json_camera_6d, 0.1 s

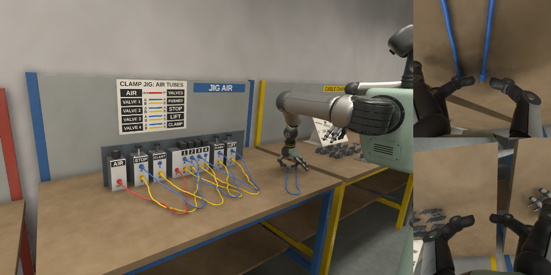R 794 16 1455, -8 94 32, -84 10 -53, 24, tips 0 -22 129, 23 102 129, 0 20 131, -23 102 129. L 500 180 1453, 11 88 46, -93 -7 36, 24, tips 0 22 129, 23 -103 129, 0 -20 131, -23 -102 130. Base. Camera 527, 4 -97 -25
{"right": {"position": [0.794, 0.016, 1.455], "rotation": [0.532, 0.313, -0.787, -0.843, 0.104, -0.528], "gripper": 0.024, "thumb": [0.000, -0.022, 0.129], "index": [0.023, 0.102, 0.129], "middle": [0.000, 0.020, 0.131], "ring": [-0.023, 0.102, 0.129]}, "left": {"position": [0.500, 0.180, 1.453], "rotation": [-0.355, 0.463, -0.812, -0.928, -0.073, 0.364], "gripper": 0.024, "thumb": [0.000, 0.022, 0.129], "index": [0.023, -0.103, 0.129], "middle": [0.000, -0.020, 0.131], "ring": [-0.023, -0.102, 0.130]}, "base": [0.000, 0.000, 0.000]}

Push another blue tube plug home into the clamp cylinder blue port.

{"right": {"position": [0.794, 0.016, 1.455], "rotation": [0.532, 0.312, -0.787, -0.843, 0.105, -0.528], "gripper": 0.024, "thumb": [0.000, -0.022, 0.129], "index": [0.023, 0.102, 0.130], "middle": [0.000, 0.020, 0.131], "ring": [-0.023, 0.102, 0.129]}, "left": {"position": [0.500, 0.191, 1.456], "rotation": [-0.355, 0.465, -0.811, -0.928, -0.074, 0.364], "gripper": 0.024, "thumb": [0.000, 0.022, 0.129], "index": [0.023, -0.103, 0.129], "middle": [0.000, -0.020, 0.131], "ring": [-0.023, -0.102, 0.129]}, "base": [0.000, 0.000, 0.000]}
